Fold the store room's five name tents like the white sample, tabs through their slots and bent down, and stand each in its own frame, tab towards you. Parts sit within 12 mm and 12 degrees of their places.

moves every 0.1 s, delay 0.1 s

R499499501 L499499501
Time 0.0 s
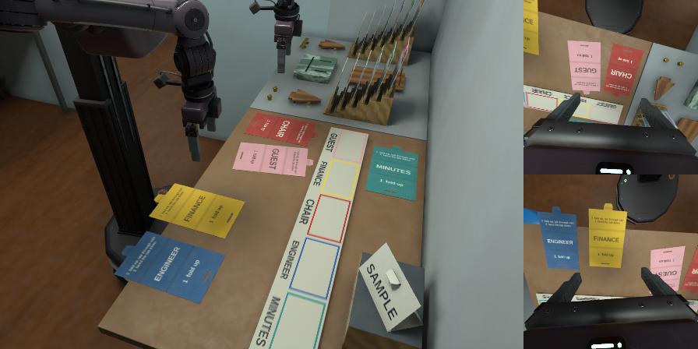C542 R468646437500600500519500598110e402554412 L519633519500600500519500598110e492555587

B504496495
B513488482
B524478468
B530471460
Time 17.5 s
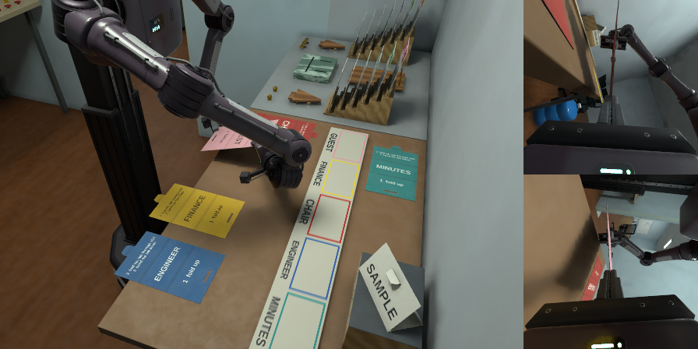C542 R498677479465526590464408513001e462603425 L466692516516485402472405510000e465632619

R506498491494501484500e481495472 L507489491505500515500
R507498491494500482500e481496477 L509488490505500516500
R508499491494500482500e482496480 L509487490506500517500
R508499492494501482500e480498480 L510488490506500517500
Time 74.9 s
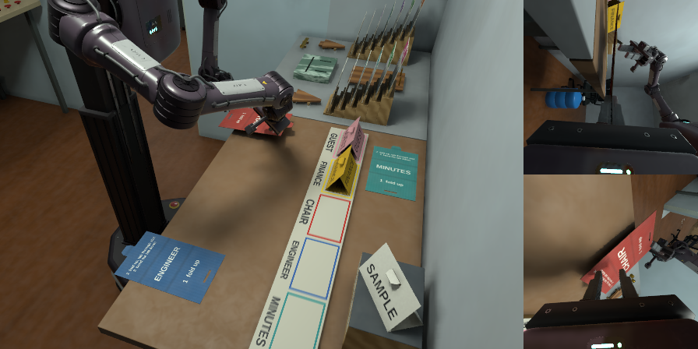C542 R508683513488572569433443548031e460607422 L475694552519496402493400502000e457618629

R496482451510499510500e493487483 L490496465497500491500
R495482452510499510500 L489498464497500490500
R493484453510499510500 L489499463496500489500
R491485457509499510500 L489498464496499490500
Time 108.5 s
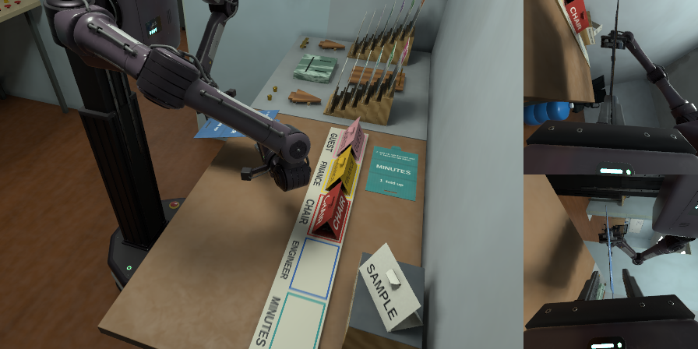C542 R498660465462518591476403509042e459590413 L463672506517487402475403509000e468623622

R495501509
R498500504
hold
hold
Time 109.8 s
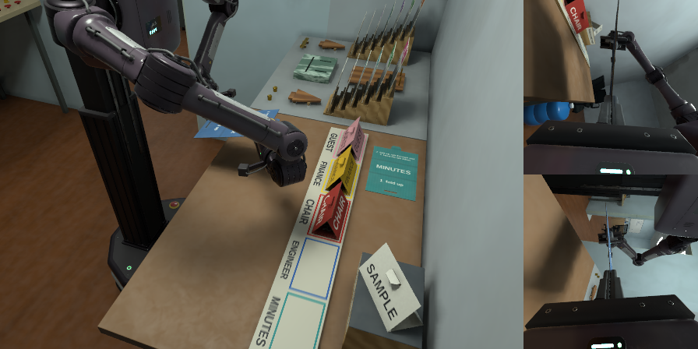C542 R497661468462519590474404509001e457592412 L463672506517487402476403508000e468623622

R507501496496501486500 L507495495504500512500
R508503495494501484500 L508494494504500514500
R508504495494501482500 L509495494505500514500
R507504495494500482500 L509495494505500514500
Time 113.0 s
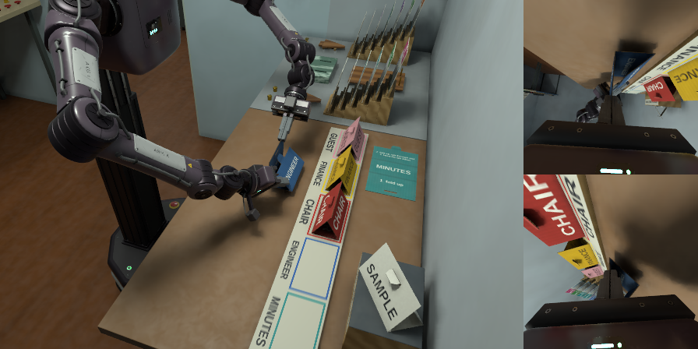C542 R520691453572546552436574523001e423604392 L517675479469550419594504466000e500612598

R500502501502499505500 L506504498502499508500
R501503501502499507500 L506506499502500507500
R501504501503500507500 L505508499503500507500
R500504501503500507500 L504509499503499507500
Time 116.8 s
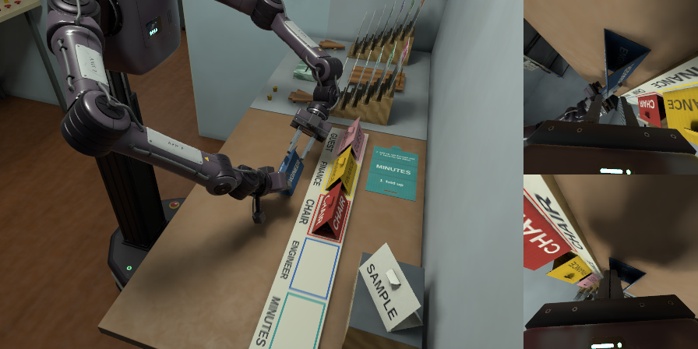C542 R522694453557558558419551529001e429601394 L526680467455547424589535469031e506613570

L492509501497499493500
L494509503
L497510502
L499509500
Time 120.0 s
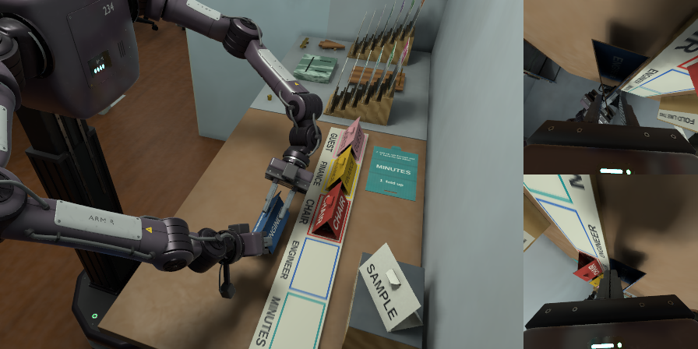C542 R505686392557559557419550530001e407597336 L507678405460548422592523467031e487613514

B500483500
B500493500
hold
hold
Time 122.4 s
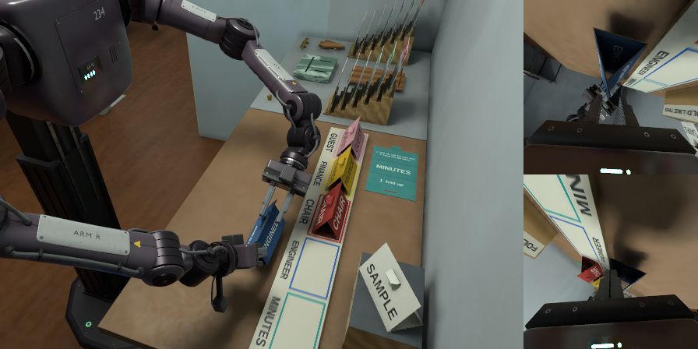C542 R504686388557559557419550530001e405597332 L507672402460548422592520466031e486611511

R507497495 L503473525497500493500
R515496488 L489486524
R524497482500499500500 L483492523
R530499479 L482492523
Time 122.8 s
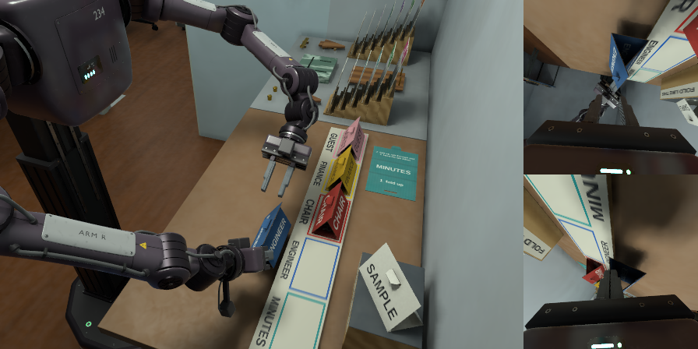C542 R508685384557559557419550529001e407597333 L507662413465549420593512466031e485607525

R534501480500499500500 L483492523
R534503484 L483492523
R534505487 L486493519
R533506488 L490495513500501500500
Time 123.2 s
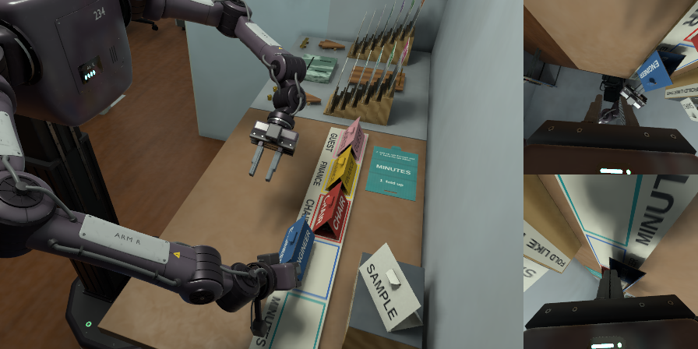C542 R524687376556559558418550528001e418600339 L500659422465549420593512466031e481607538

R526507491 L495497506
R518509494 L498499502
R509508496 L498499500
R502506499
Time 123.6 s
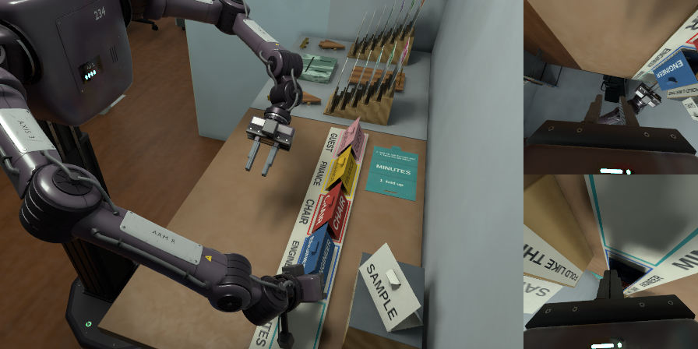C542 R535691372556559558418550528001e429607351 L499658425464549421593512465031e479606542

R500502500
hold
hold
hold
hold
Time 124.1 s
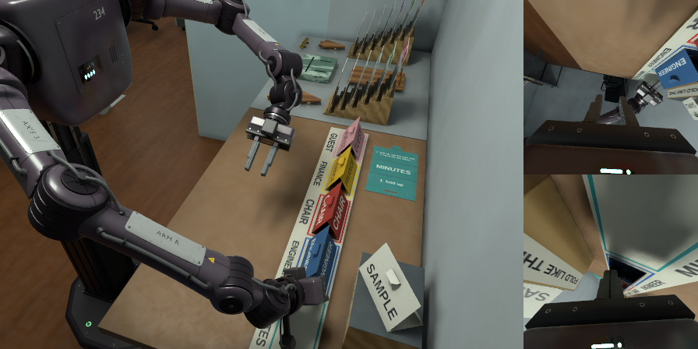C542 R535691372556559558418550528001e430608352 L498658425464549421593512465031e479606542

R498500500
hold
L499500500
R498500500499500500500
hold
L499499500
R498500500500500500515 L499499500500500500518
R498500500500500500509
hold
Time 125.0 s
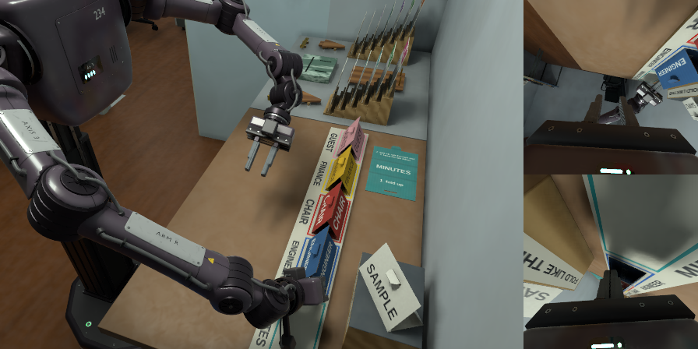C542 R535692372557558558419551528001e430608352 L498658425464549421593512465031e479606541

hold
R499498501499500500500
hold
R498497500499501500500 L500499502
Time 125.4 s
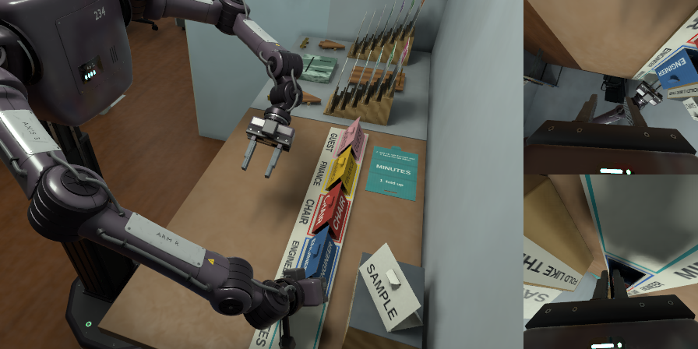C542 R535692372556559558418551528010e430608352 L498658424464549421593512465049e479606541

R495494496496503502500 L506500508503500498500
R491490491492505503500 L513500516506500497500
R486485488489507504500e489472479 L518500523509500496500
R481483487487507503500e486469479 L522501528512501495500e508479497
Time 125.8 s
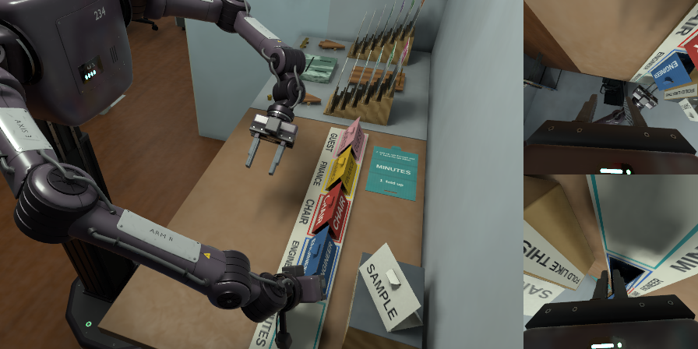C542 R534690370557564551419551528010e427603347 L502658428465553423593512466049e480604542

R474482495490503496500 L525501530513501494500
R466482505496497490500 L526501530513501494500
R460482509499494486500 L524502530512501494500
R458481510499493484500 L524501530512501494500
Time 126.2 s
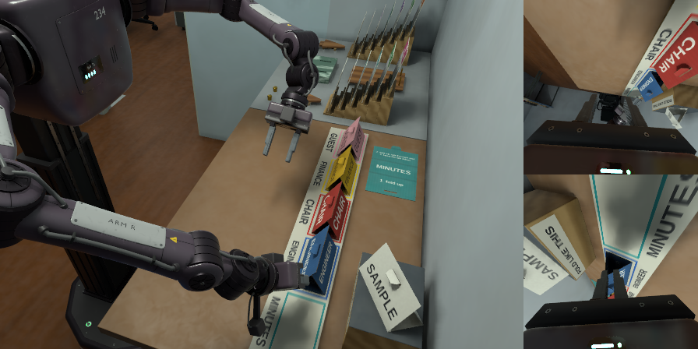C542 R522682368563567540422558525010e415592335 L513659441470569435594510467049e483595541

R456483511499493483500 L525501530513501494500
R457485511499493483500e460498489 L526501530513500493500
R456487511498493484500e465498493 L525501530513500494500
R456487512499493483500 L525502530513501494500e507481485
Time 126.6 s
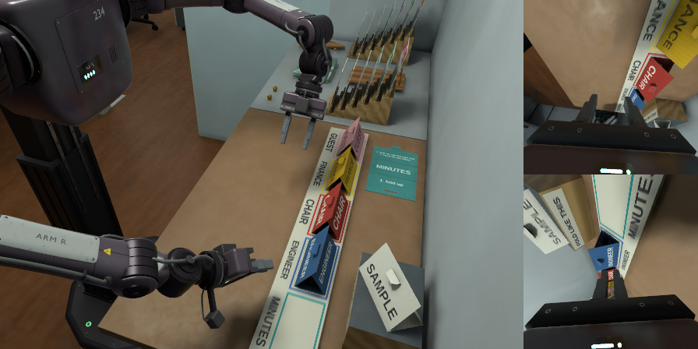C542 R504675372573551545437576516010e394591328 L525660454477583449594507468049e485589539

R455489511499493483500 L525501529512501494500e509476485
R455489510499493484500 L525501530512501494500e506477483
R455488511499493484500 L525501530513501494500e507481481
R455489511499493483500 L525502530513500494500e506482480
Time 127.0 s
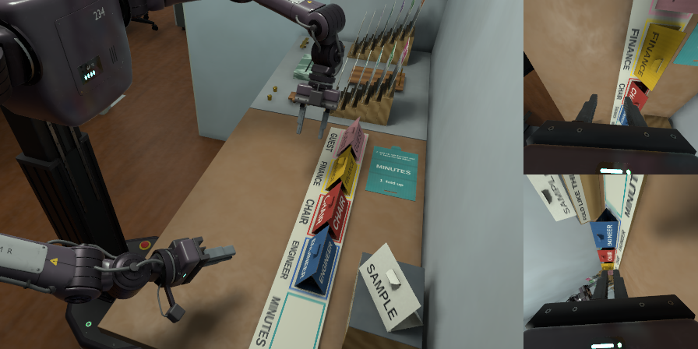C542 R482669377579532552459591508010e375591327 L538660469484593468594505467049e488578532

R455489511498493483500 L525501530512500494500
R455488511498493483500 L525501530512501493500
R455488511499493483500 L521508526513501493500
R456489510499493484500 L516513520512500494500
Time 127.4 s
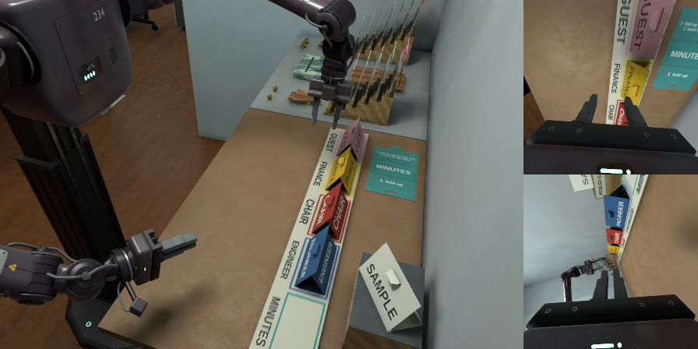C542 R465664381580515558479598502010e367590328 L548661480492598484594502467049e490574527

R464492508499494487500 L509516512510500495500
R474494507499495491500 L503516506507500496500
R486497505500497495500 L500510502504500498500
hold
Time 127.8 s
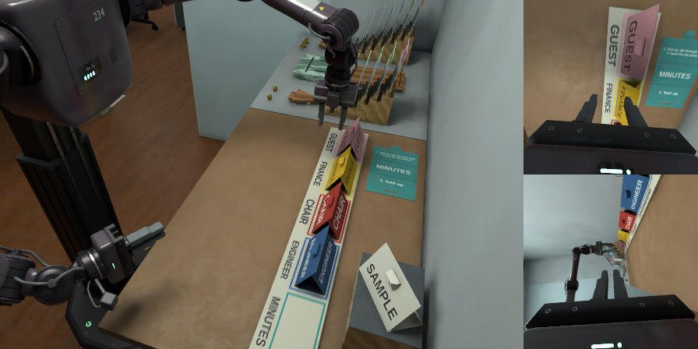C542 R450661384577502564498600500010e362589329 L553668486500600499594500467049e491576522

hold
hold
hold
hold
hold
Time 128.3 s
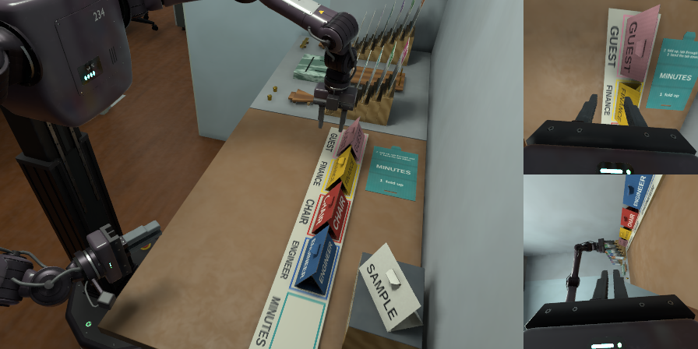C542 R449661385576500565500600500010e363590329 L553668486500600500595500467049e491576521

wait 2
B502502500
B508506500
B517513500
B527520500
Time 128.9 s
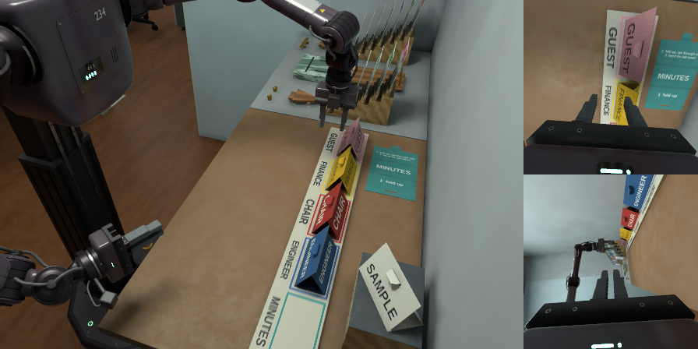C542 R451660385576500565500600500010e364590329 L555668486501600500594499467049e493576522

B534526500
B540530500
B544533500
B546535500
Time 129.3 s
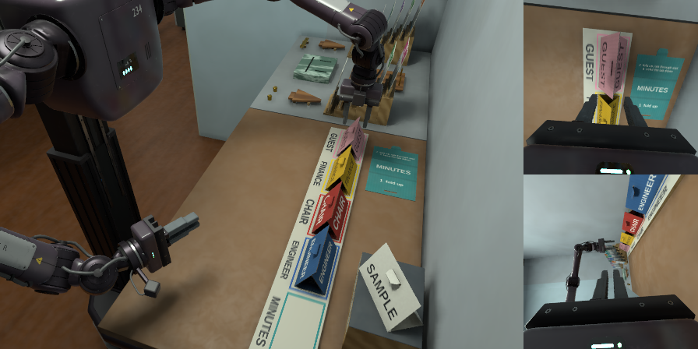C542 R474661393576500565500600500010e388590336 L578669494500600500595500467049e516576528

B546535500
B545534500
B542532500
B537528500
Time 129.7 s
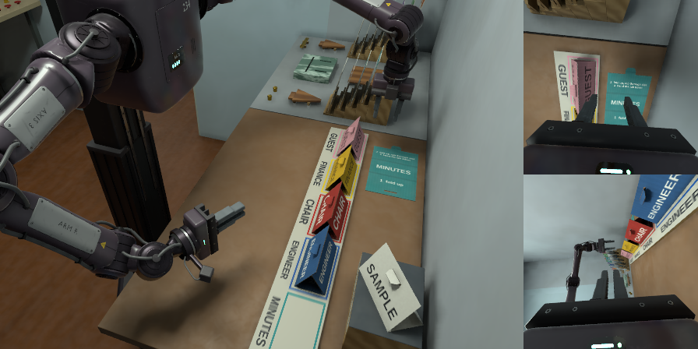C542 R495661399576500565500600500010e406590342 L599669501500600500594500467049e534576535

B530523500
B522517500
R496499500500500499500 B514510500
hold
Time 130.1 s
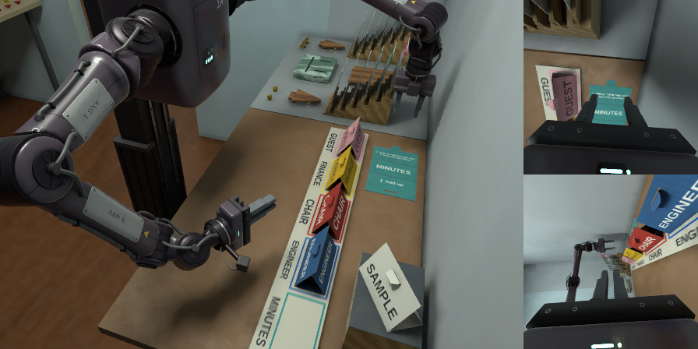C542 R510661405576500565500600500010e422590348 L614669506500600500594500467049e551576541

hold
hold
hold
hold
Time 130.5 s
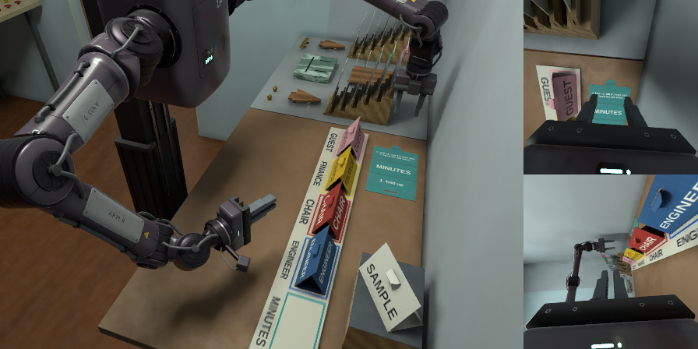C542 R509660404576500565500600500010e424590348 L614668505500600500594500467049e552576541

hold
hold
L498499501
hold
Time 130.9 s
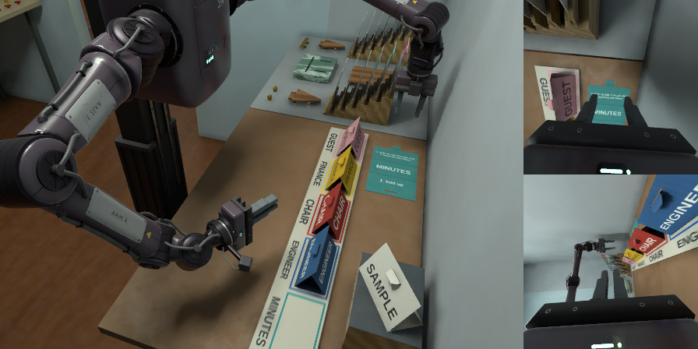C542 R510661404576500565500600500010e424590348 L615669505500600500595500467049e552576541

hold
hold
hold
hold
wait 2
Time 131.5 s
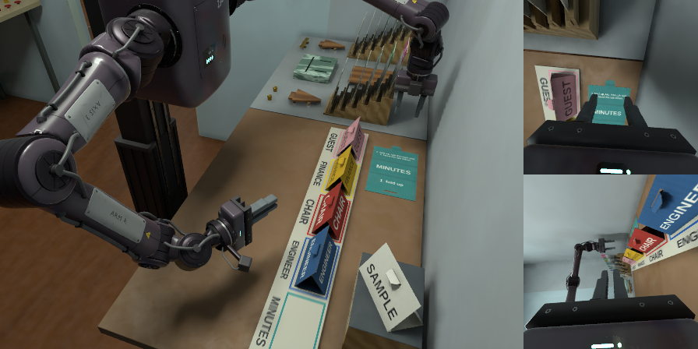C542 R510661404576500565500600500010e424590348 L614668505500600500594500467049e552576541

hold
hold
L498499502
hold
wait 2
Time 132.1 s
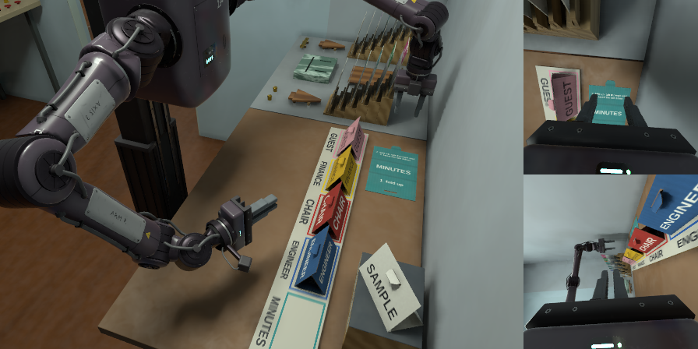C542 R510661404576500565500600500010e424590348 L614668506500600500594500467049e552576541

R499499501500500500540 L499511500
R499499501500500500540 L499524500
R500499501500500500540 L498534501
R500499501500500500540 L498537500
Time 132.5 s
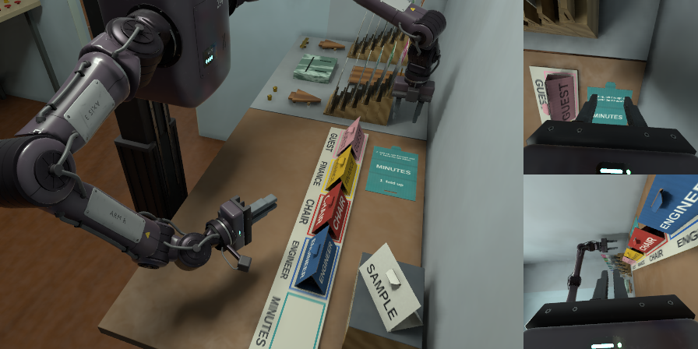C542 R510660404576500565500600500010e424590348 L614675505500600500595500467049e553579540

R499500501500500500540 L498538500
L498537500
L498533500
L498527501
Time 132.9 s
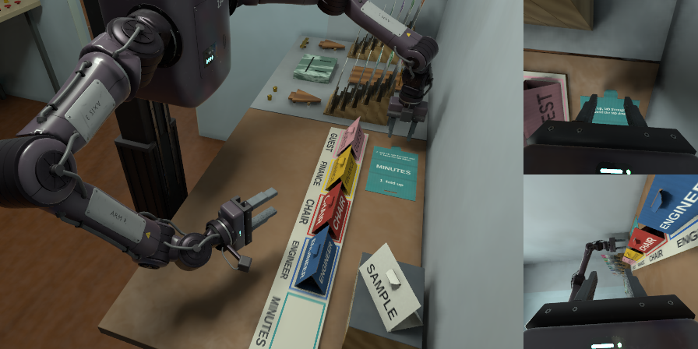C542 R510661404576500565500600500056e424590348 L614694505500600500595500467049e553591534

L499519501
L498513500
L497507496
L496502493
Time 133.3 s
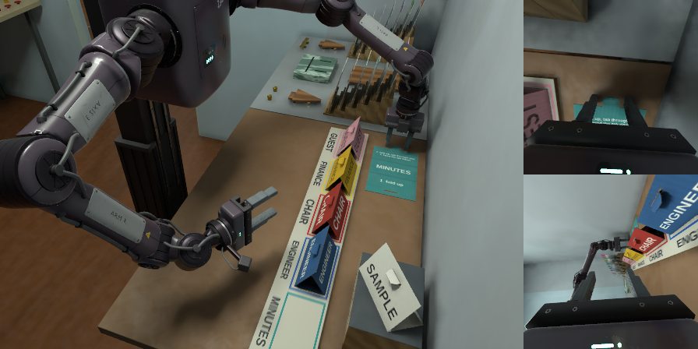C542 R510661404576500565500600500056e424590348 L614700505500600500595500467049e552595531

R500499501 L496501493
hold
hold
hold
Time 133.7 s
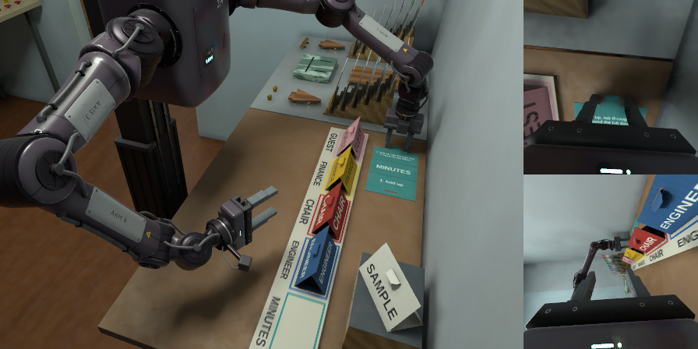C542 R510661405576500565500600500056e424590348 L613700504500600501594500467049e552595530

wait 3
L498501498499500500460
L498501498499500500460
L498501498499500500460
hold
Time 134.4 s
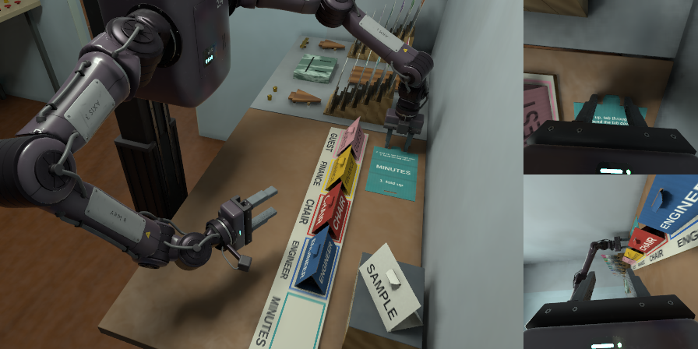C542 R510660404576500565500600500056e424590348 L613700503500600501594500467049e552595530

L499501500500500499464
L498501500500500500500
L498498501498500501500
L498493501495500501500
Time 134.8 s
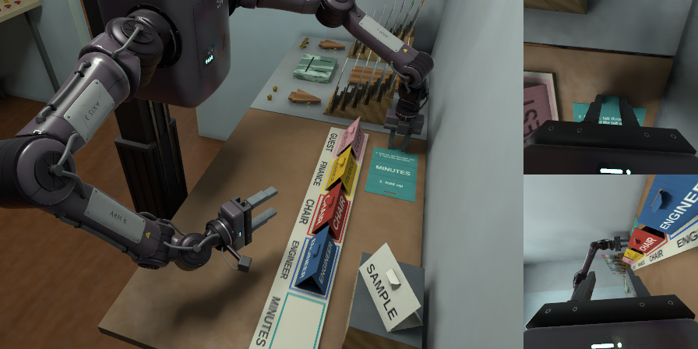C542 R510661404576500565500600500056e424590348 L613700503500600500594500467031e553595530

L499487501494499502500
L499484501494500502500
L498478501495500502500
L498468501497500501500
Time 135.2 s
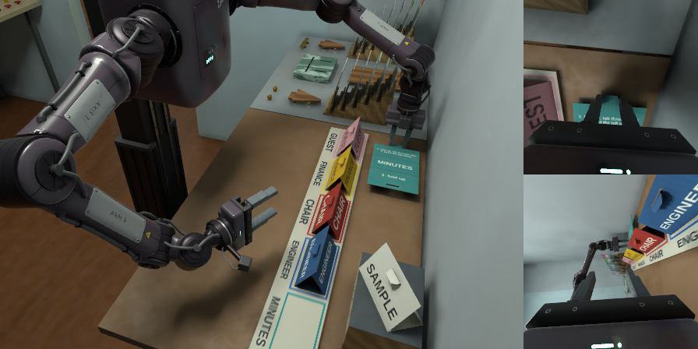C542 R510660404576500565500600500056e424590348 L613695503497600492594500467031e553592536

L499460500e501476510
L498458501e501475508
L498464501
L499472501
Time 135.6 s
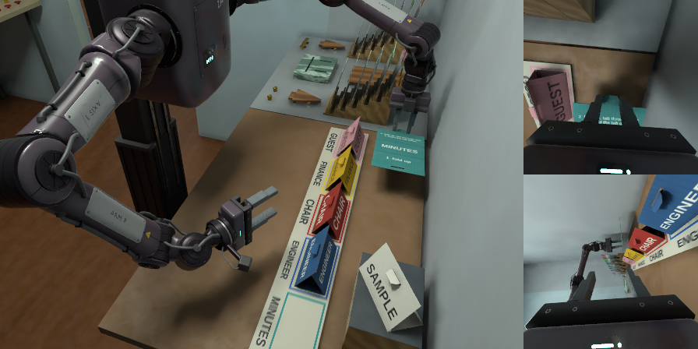C542 R510660404576500565500600500056e424590348 L613678503497599490595500467031e552581542

L499483500
L499493501
hold
hold
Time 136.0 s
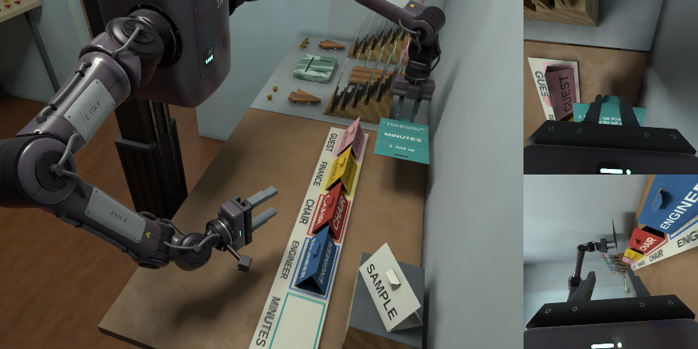C542 R510661404576500565500600500056e424590348 L613672502497599490594500467031e552579542

B498498500
B493492500
B486483500
B479475500
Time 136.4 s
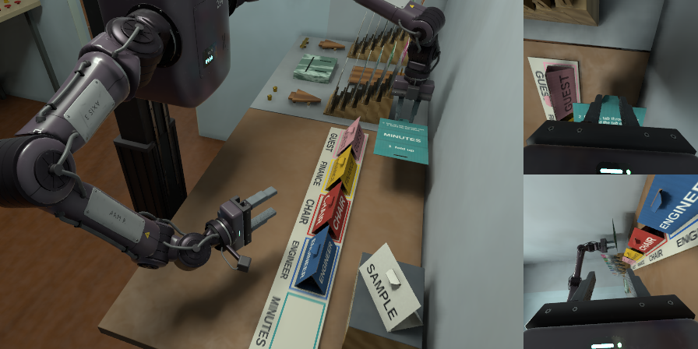C542 R508660404576500565500600500056e420590346 L611673502496599490594500467031e548579541

B472467500
B466461500
L497498499 B462456500
B460453500
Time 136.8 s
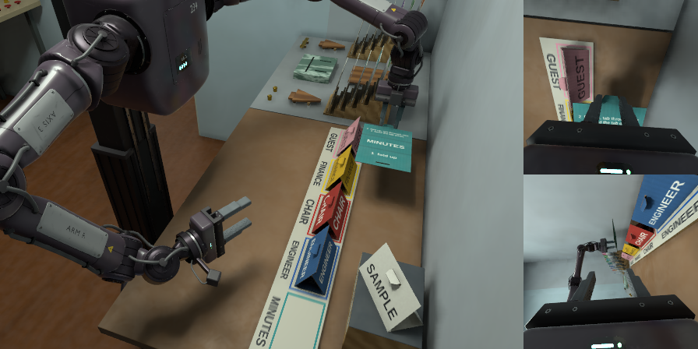C542 R490660393576500565500600500056e401590335 L593672491497599490595500467031e529579530

B459451500
B459451500
B460453500
B462456500
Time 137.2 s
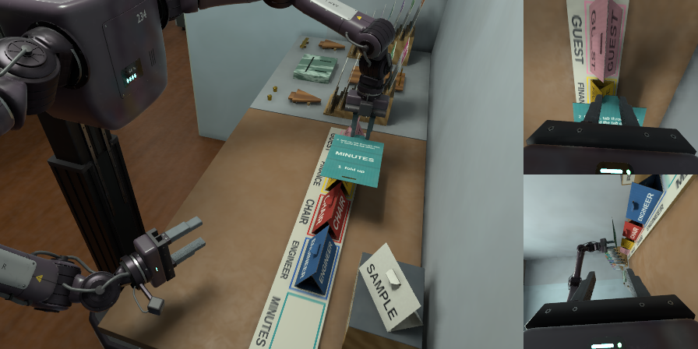C542 R468661380576500565500600500056e383590324 L571672478497599490594500467031e511579518

B466460500
B471466500
B477474500
B484481500
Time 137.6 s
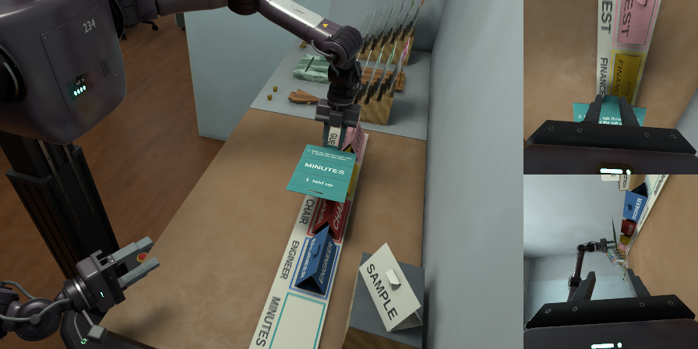C542 R448660368576500565500600500056e362590312 L550672466497599490594500467031e490579506

B491489500
hold
hold
hold
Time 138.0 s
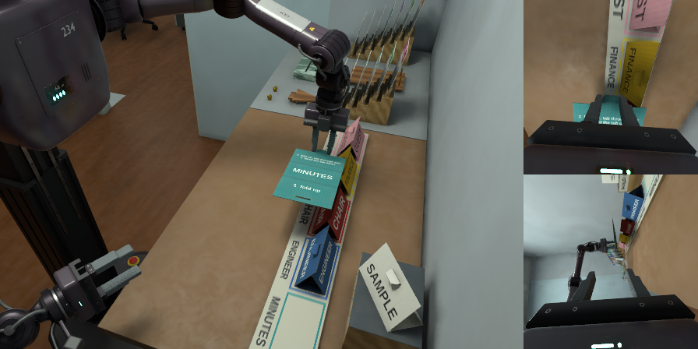C542 R442661365576500565500600500056e356590308 L544672463497599490595500467031e484579502

hold
hold
hold
hold
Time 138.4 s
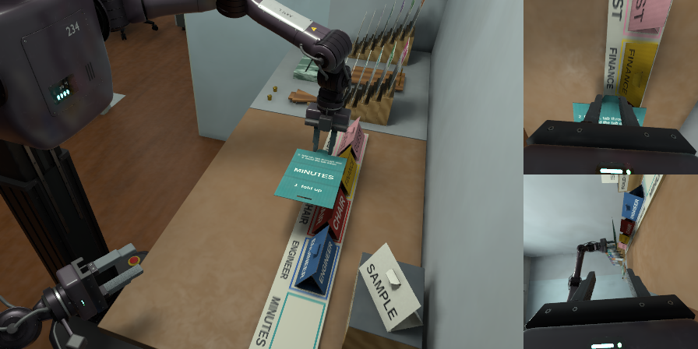C542 R442660365576500565500600500056e356590308 L545672463497599490594500467031e484579503

hold
hold
L489500496499502500500
R499499501500499500500 L478500490498505500500
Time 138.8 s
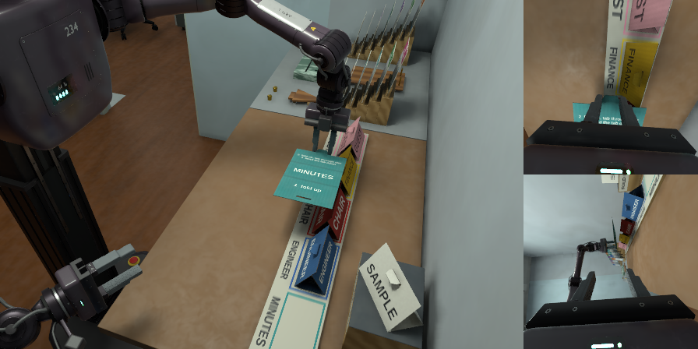C542 R442661365576500565500600500056e356590308 L545672463497599490594500467031e484579503

R497499503500495501500 L469500486497508501500
R497499505499491502500 L464500483497509502500
R498500507499487504500 L461501481497509502500
R497500508499483505500 L461502480497510502500
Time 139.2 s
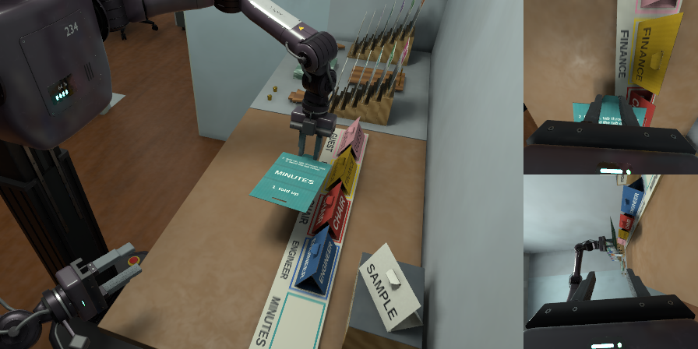C542 R441661366569502572498600500056e355589308 L531673456494599487590500456031e482579512

R496499508499482505500 L461502480497510502500
R496499508499481504500e506502500 L461502479497509502500
R496500509499481504500e512505498 L460501479497509502500
R495500509499482505500 L460501480497510502500
